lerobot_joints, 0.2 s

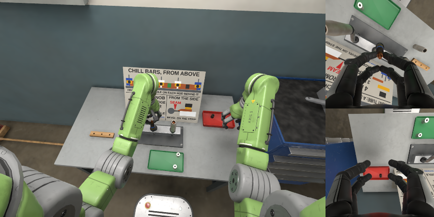R joints 13 -23 91 44 124 143 20, 474 -288 1024, 0 0 -100, -1 100 0, 40, tips 18 -28 147, 18 28 147, -18 28 146, -18 -28 146. L joints -13 -8 57 65 117 152 68, 493 101 980, 0 0 -100, -48 88 0, 9, tips 18 12 145, 18 -12 146, -18 -5 143, -18 7 143. Torso joints 802. Base. Head 5 55. Camera 106 5 1638, 57 5 -82, 9 -100 0
{"right_j1.pos": 13.0, "right_j2.pos": -23.5, "right_j3.pos": 90.5, "right_j4.pos": 43.9, "right_j5.pos": 123.6, "right_j6.pos": 143.4, "right_j7.pos": 20.0, "right_grip.pos": 32, "right_thumb_x.pos": 18.4, "right_thumb_y.pos": -28.2, "right_thumb_z.pos": 146.7, "right_index_x.pos": 18.4, "right_index_y.pos": 27.9, "right_index_z.pos": 146.6, "right_middle_x.pos": -18.4, "right_middle_y.pos": 27.7, "right_middle_z.pos": 146.3, "right_ring_x.pos": -18.4, "right_ring_y.pos": -28.4, "right_ring_z.pos": 146.2, "left_j1.pos": -13.1, "left_j2.pos": -7.7, "left_j3.pos": 57.2, "left_j4.pos": 64.8, "left_j5.pos": 116.5, "left_j6.pos": 152.1, "left_j7.pos": 68.0, "left_grip.pos": 7, "left_thumb_x.pos": 18.0, "left_thumb_y.pos": 12.4, "left_thumb_z.pos": 145.3, "left_index_x.pos": 18.4, "left_index_y.pos": -12.3, "left_index_z.pos": 145.7, "left_middle_x.pos": -18.4, "left_middle_y.pos": -5.4, "left_middle_z.pos": 143.1, "left_ring_x.pos": -18.4, "left_ring_y.pos": 6.5, "left_ring_z.pos": 142.9, "t1.pos": 801.7, "forward.pos": 0.0, "left.pos": 0.0, "turn_left.pos": 0.0, "pan.pos": 4.9, "tilt.pos": 54.9}

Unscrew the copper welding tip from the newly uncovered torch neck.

{"right_j1.pos": 13.0, "right_j2.pos": -23.6, "right_j3.pos": 90.4, "right_j4.pos": 44.0, "right_j5.pos": 123.7, "right_j6.pos": 143.2, "right_j7.pos": 20.1, "right_grip.pos": 32, "right_thumb_x.pos": 18.4, "right_thumb_y.pos": -28.3, "right_thumb_z.pos": 146.7, "right_index_x.pos": 18.4, "right_index_y.pos": 28.0, "right_index_z.pos": 146.5, "right_middle_x.pos": -18.4, "right_middle_y.pos": 27.8, "right_middle_z.pos": 146.2, "right_ring_x.pos": -18.4, "right_ring_y.pos": -28.5, "right_ring_z.pos": 146.2, "left_j1.pos": -12.7, "left_j2.pos": -7.9, "left_j3.pos": 56.5, "left_j4.pos": 66.0, "left_j5.pos": 115.8, "left_j6.pos": 153.0, "left_j7.pos": 76.4, "left_grip.pos": 0, "left_thumb_x.pos": 18.3, "left_thumb_y.pos": 3.2, "left_thumb_z.pos": 141.4, "left_index_x.pos": 17.9, "left_index_y.pos": 2.3, "left_index_z.pos": 139.5, "left_middle_x.pos": -18.4, "left_middle_y.pos": 1.1, "left_middle_z.pos": 139.8, "left_ring_x.pos": -18.4, "left_ring_y.pos": 0.1, "left_ring_z.pos": 139.7, "t1.pos": 802.5, "forward.pos": 0.1, "left.pos": 0.0, "turn_left.pos": 0.0, "pan.pos": 5.0, "tilt.pos": 54.9}
